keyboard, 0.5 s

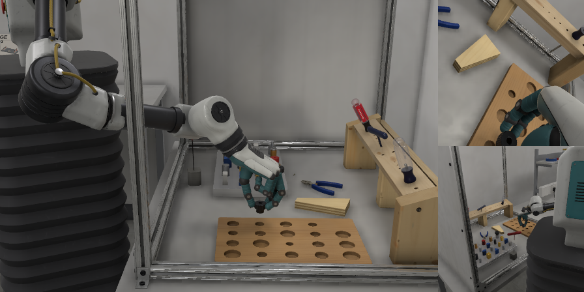R 86 466 1007, -1 100 0, 100 1 -4, 19, tips 15 29 124, 24 62 126, 6 64 125, -10 42 56, -22 42 51. Base. Camera 1315, 0 32 95, 100 1 0

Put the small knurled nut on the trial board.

> d18 r33 w31 q8 l1 x15
